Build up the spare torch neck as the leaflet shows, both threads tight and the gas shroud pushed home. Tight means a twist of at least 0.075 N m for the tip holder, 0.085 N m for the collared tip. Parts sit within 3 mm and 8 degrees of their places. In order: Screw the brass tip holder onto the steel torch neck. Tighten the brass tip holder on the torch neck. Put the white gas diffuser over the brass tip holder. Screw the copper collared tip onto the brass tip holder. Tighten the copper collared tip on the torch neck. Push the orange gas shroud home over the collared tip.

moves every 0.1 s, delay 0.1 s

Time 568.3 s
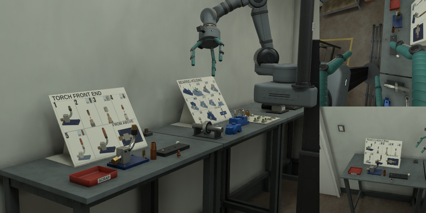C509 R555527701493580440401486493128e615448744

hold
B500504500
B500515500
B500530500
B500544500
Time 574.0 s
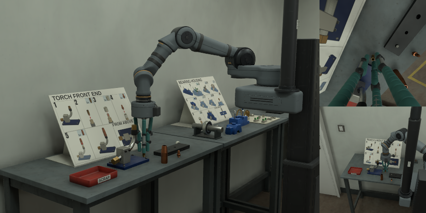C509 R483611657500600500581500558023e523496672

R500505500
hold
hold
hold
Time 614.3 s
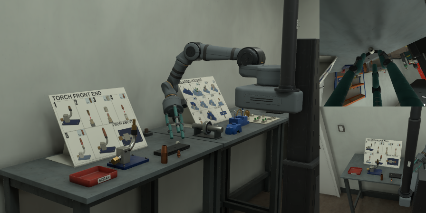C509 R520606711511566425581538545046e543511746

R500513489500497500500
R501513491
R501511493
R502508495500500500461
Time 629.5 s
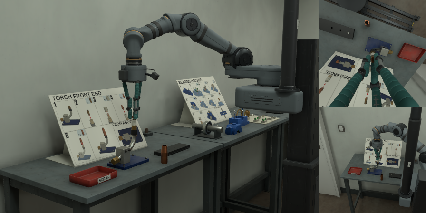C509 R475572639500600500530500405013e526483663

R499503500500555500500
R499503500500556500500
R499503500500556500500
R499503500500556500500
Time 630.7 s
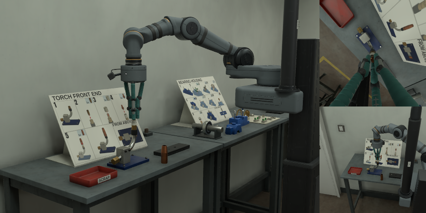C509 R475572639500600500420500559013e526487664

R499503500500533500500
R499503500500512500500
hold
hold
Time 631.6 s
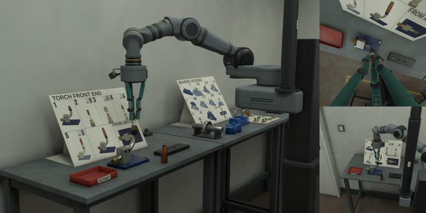C509 R474572638500600500458500591019e526488664

R501500501500496500500
R500500500500477500500
R500500499500456500500
R500500500500447500500
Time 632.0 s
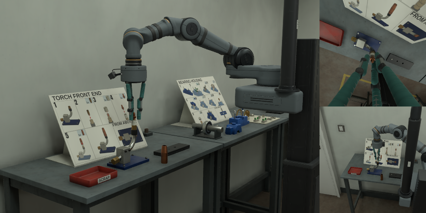C509 R474572639500600500445500583022e526487664

R500500500500445500500
R500500500500445500500
R500500500500445500500e500501500
R500500500500444500500
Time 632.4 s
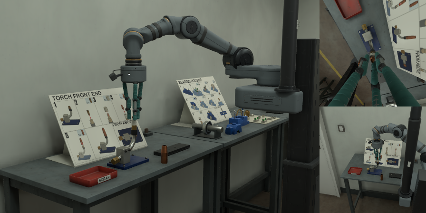C509 R475572639500600500401500517022e526485664

R500500500500445500500
R500500500500445499500
R500500499500445499500
R500500500500444500500
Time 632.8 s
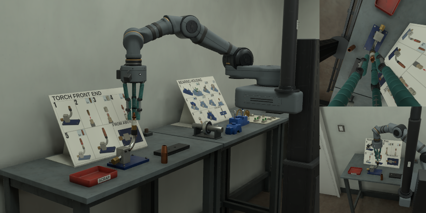C509 R474572639500600500421500438022e526485664

R500500500500444500500
R500500500500445500500
R500500500500445500500
R500500500500445500500
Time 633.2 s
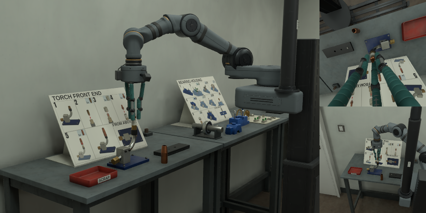C509 R474572639500600500494500400022e526484663

R500500500500445499500
R500500500500445499500
R500500500500444500500e500502501
R500500500500445500500
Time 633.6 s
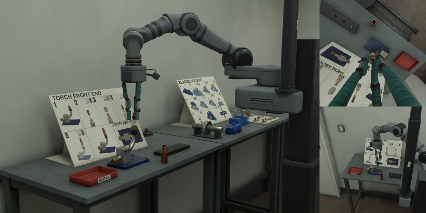C509 R474572639500600500570500429022e526483663

R500500501500445500500
R500500500500445500500
R500500499500445500500
R500500500500445500500
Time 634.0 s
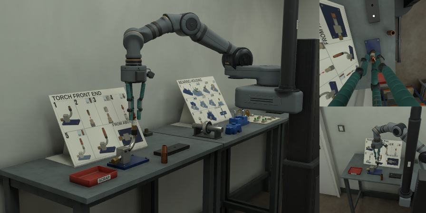C509 R474572639500600500600500504022e526483663

R501500500500445500500
R501500500500444500500
R500500500500448500500
R499500500501468500500
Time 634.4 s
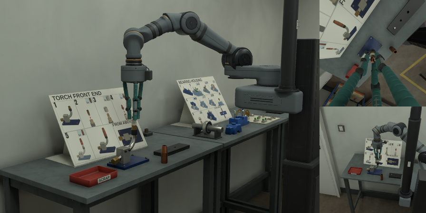C509 R475572639500600499564501577022e526482663

R500500500501489500500
hold
R500500500500500500478
hold
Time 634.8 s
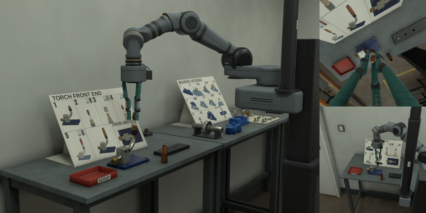C509 R475572638500600500539500592022e526482662

hold
hold
hold
hold
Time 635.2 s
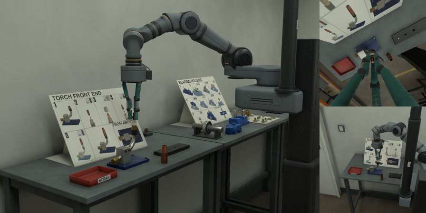C509 R475572639500600500539500592014e526482662

hold
hold
R500500500500504500500
R500500500500523500500
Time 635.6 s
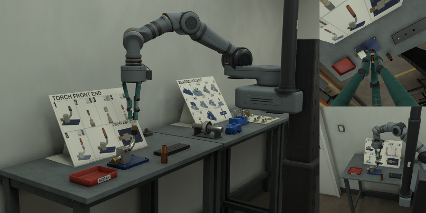C509 R475572639500600500539500592013e526482662

R500500500500544500500e501503502
R500500500500554500500
R500500500500555500500
R500500500500555500500
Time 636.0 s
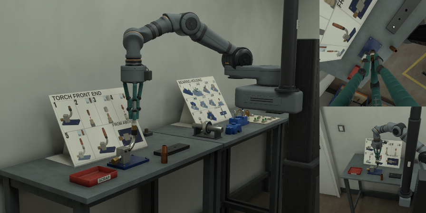C509 R475572639500600500582500557013e526482663

R500500500500555500500
R500500500500555500500
R500500500500555500500
R500500500500556501500e502502502
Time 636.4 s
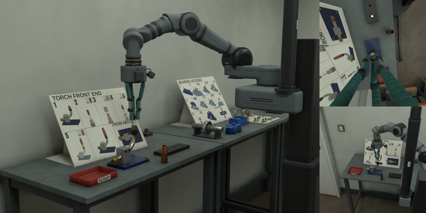C509 R475572639500600500598500478013e526483663

R500500500500555501500
R500500500500555500500
R500500500500555500500
R500500500500556500500
